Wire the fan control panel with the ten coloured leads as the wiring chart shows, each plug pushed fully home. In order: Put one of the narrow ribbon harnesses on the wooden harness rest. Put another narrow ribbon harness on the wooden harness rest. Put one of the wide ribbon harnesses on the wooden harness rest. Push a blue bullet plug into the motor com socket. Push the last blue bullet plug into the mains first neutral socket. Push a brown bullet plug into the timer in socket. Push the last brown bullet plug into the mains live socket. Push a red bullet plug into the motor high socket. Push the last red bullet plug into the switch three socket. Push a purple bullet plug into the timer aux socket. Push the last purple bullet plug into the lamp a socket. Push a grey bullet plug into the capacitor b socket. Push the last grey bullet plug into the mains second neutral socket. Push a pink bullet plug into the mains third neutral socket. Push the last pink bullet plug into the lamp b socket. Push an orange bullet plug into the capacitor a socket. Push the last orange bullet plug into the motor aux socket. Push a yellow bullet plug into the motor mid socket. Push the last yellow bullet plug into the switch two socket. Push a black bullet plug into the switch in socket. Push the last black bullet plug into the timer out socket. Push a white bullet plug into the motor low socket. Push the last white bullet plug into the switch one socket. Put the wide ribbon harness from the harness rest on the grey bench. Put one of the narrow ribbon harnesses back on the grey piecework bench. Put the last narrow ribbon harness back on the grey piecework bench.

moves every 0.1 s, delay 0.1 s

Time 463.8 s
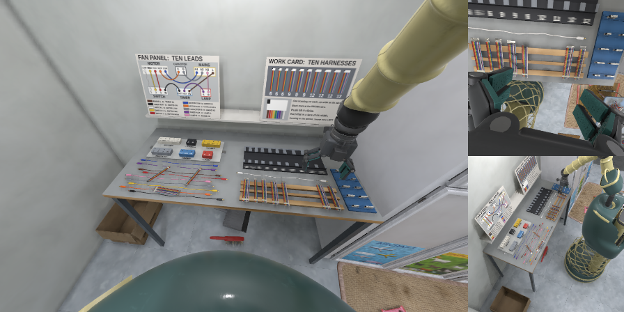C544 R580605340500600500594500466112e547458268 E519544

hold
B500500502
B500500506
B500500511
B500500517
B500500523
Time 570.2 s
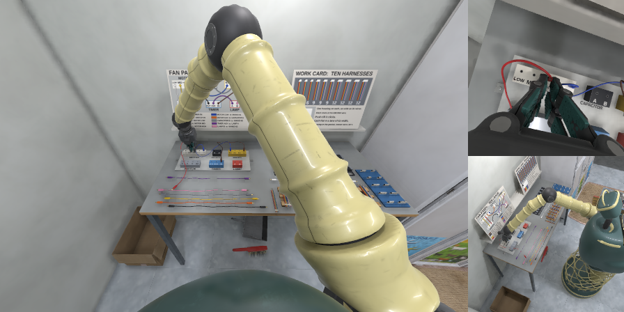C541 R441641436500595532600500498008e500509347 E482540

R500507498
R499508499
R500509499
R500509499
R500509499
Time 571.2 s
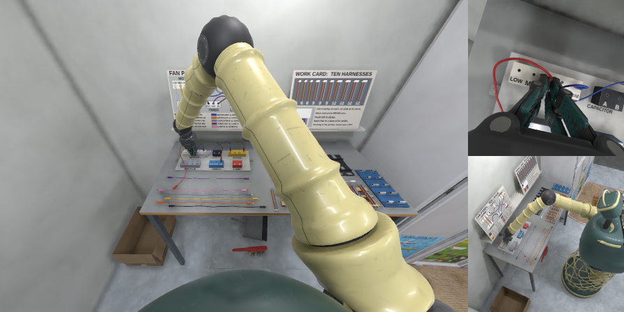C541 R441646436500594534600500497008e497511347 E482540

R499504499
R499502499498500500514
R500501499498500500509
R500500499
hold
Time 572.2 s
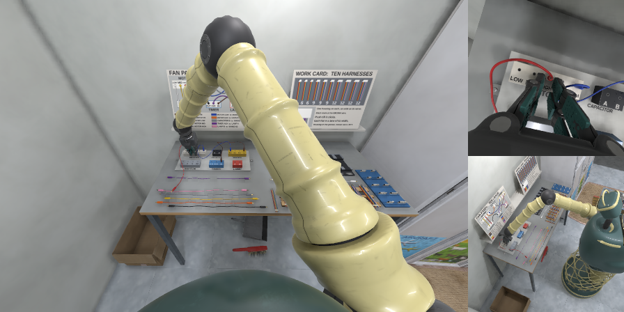C541 R441646435501595532600500497017e498511348 E482540

hold
hold
hold
R500499499
R500493497
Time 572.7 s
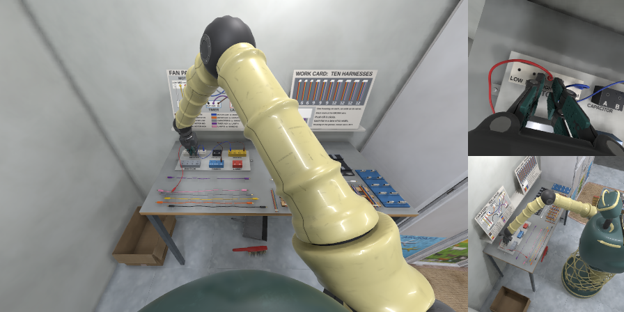C541 R441645435501595532600500497017e498511348 E482540

R500485494
R500472490
R500462487e511473486
R500454487e515470484
R500450488e517470483
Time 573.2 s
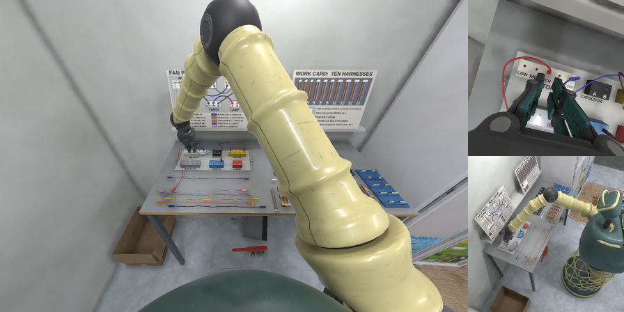C541 R441634431500595532600500497017e501502343 E482540

R499450486498500500500e520472484
R499452483495501501500
R497468478489502502500
R494486475482503503500
R492504472475505505500
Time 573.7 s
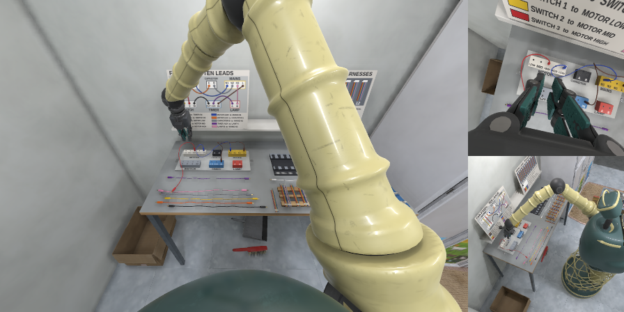C541 R440609421499598522600502495017e515490339 E482540

R491513469471506506523
R491517466469506506500
R491518466469506507500e524542540
R491519466468506507500
R492519466468506507500
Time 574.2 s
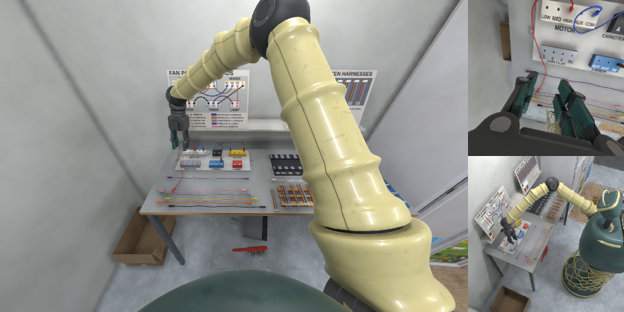C541 R435615405488596476598508483040e526503353 E482540

R492520467469506507500
R492520467469506507500
R492522468468506507500
R493525470469506507500
R493529473471506506500e512563523
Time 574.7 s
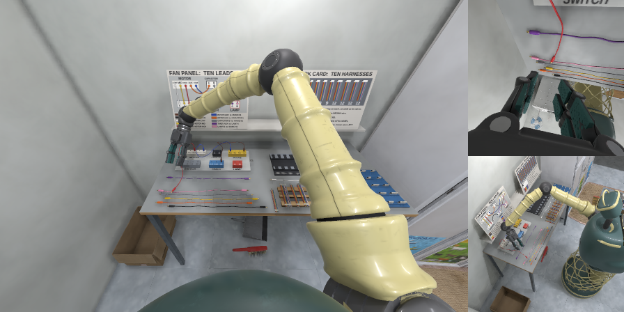C541 R431626388472566431595506468040e534529369 E482540

R493530477475505505500
R495528483482503504500
R497523489490502503500
R498514494
R499506497498501500500
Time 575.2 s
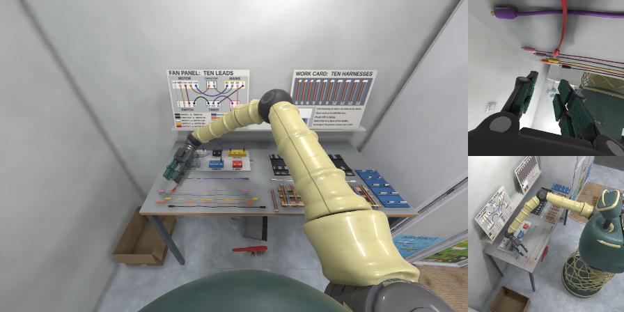C541 R428640377463534414592501460040e537555376 E482540

R499502499
hold
hold
hold
R500504499500500500480
R500509498500499500500
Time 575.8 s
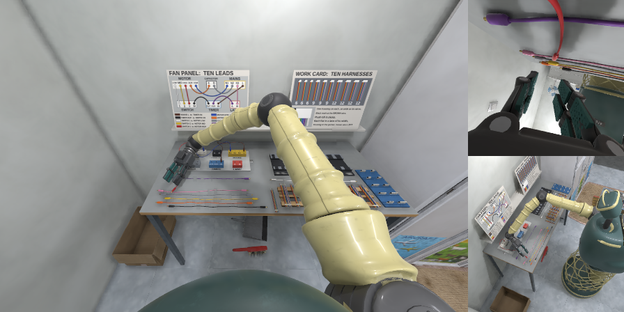C541 R427642376462532413591500460040e537556377 E482540

R499515497501498500500
R498520497
R499519497
R500515498
R500509500
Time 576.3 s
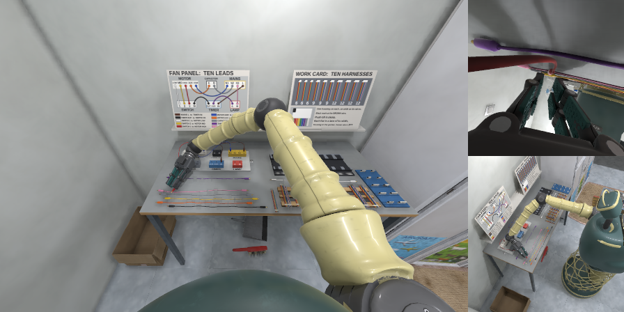C541 R427650375463533413592500461020e534561377 E482540

R499504500
R499502500
hold
R500502500500500500490
R500502500500500500490
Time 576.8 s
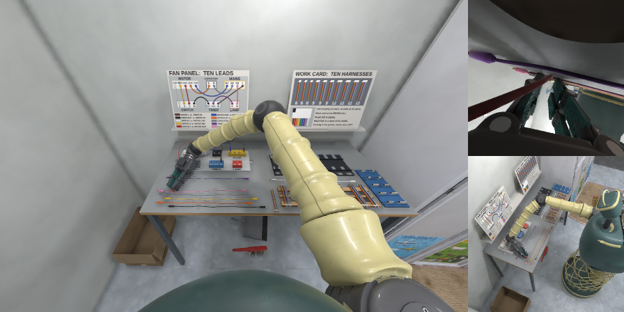C541 R427652375464532413592500461019e533563377 E482540

R499502500501500500491
R500502499501500500489
hold
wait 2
R499502500
hold
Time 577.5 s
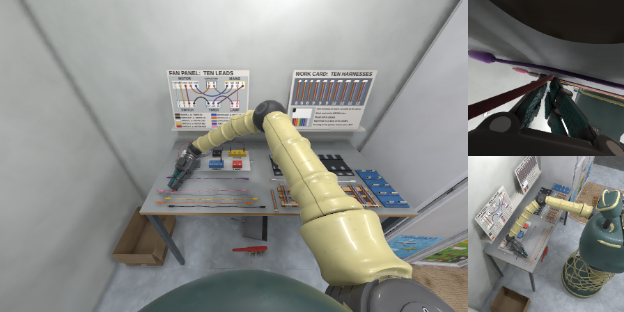C541 R427652375464533413592500462008e533563377 E482540

hold
R499497500
R500489500
R500473500
R501460501502499500500e509473497
R502460506508498499500e506463494
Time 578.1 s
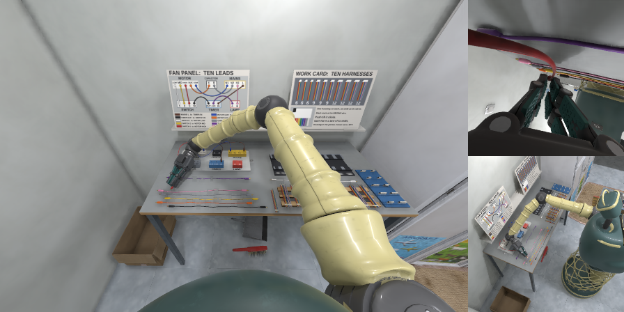C541 R427644375464533413592500461008e535559377 E482540

R503466511513497497500e502458491
R505475516520496496500
R508483520525495495500
R510485523528495494500
R510485523530495494500
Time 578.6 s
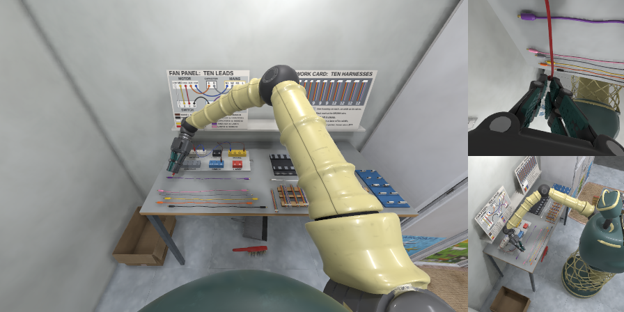C541 R430630383472563427595506469008e535536371 E482540

R510485524531494494500
R509487523531494493500
R509489523530495493500
R509489522530495494500e481454464
R510490522531494494500e478456461
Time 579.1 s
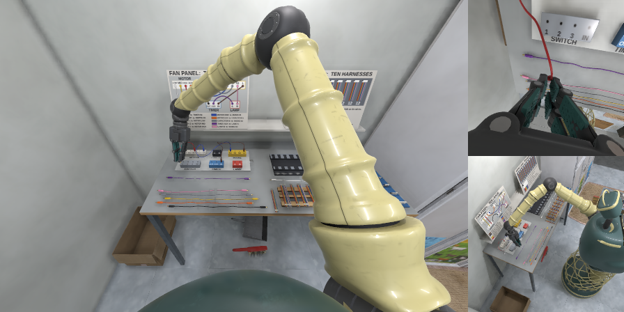C541 R436622397488596475598508484008e526502352 E482540

R511491522531494493500e471459457
R510495522529495494500
R509500521527496494500
R507509517522496495500
R505515513517497496500
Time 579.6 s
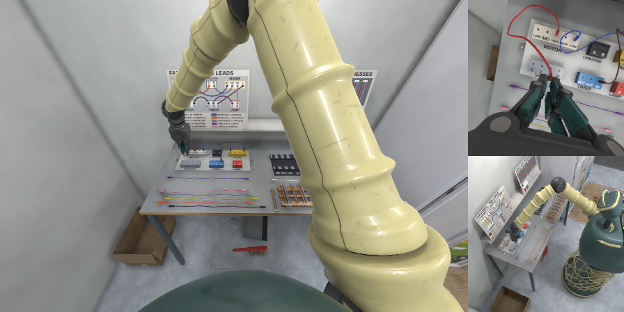C541 R441620408498598521600503496008e512488335 E482540

R502519508510499498500
R501519503
R501514500501500500500
R502507500
R500502499
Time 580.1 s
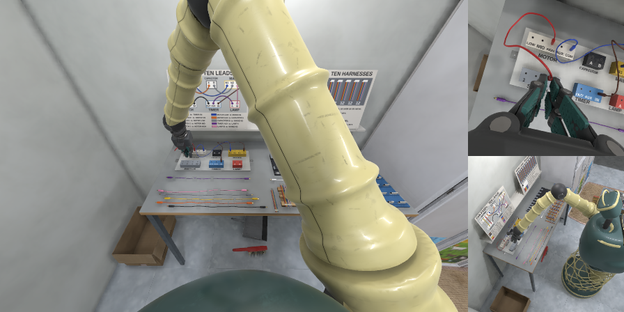C541 R443628411500595533600500498008e498488328 E482540

hold
hold
hold
hold
hold
hold
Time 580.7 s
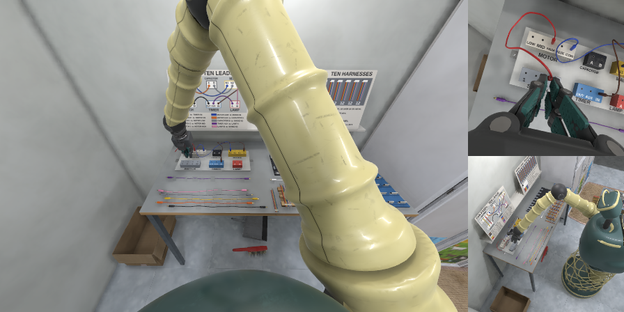C541 R443629411500595533600500498008e498489328 E482540

hold
R500504500
R500509499
R500520499
R501528500
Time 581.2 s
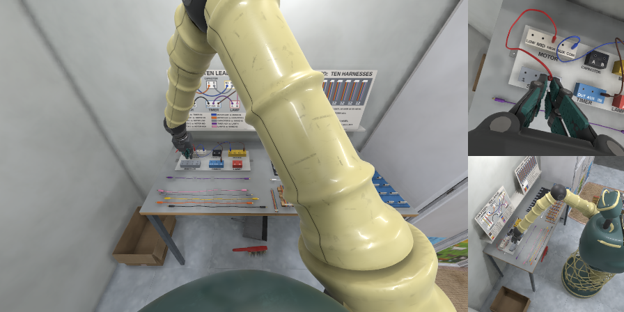C541 R442632410500595533600500498008e497490328 E482540

R501528500500499500500
R501521500
R501514499e495508505
R500509499e497505504
R500508499e497505502
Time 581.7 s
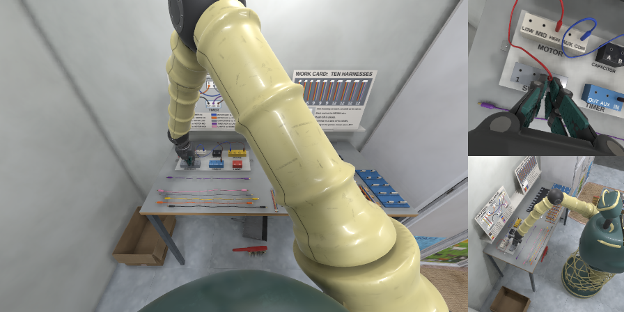C541 R443644410500595533600500499008e491497332 E482540

R500510499e496506502
R500510499
R500509500
hold
hold
